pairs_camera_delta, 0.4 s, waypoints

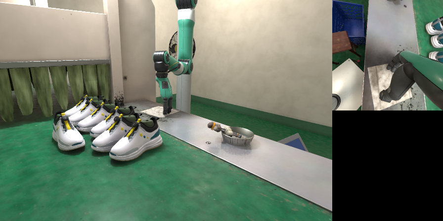R -2 -35 1165, -6 63 77, 14 77 -62, 80, tips 21 8 153, 30 108 155, 6 109 154. Camera 353, 0 -96 -29

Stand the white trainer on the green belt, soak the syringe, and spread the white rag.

position x=+40 y=+16 z=-43 rotation rx=+0.0 ry=+16.5 rz=+5.2 grip=+3 thumb thumb_x=+0 thumb_y=+0 thumb_z=+0 index index_x=+0 index_y=+6 index_z=+0 middle middle_x=-1 middle_y=+0 middle_z=+0
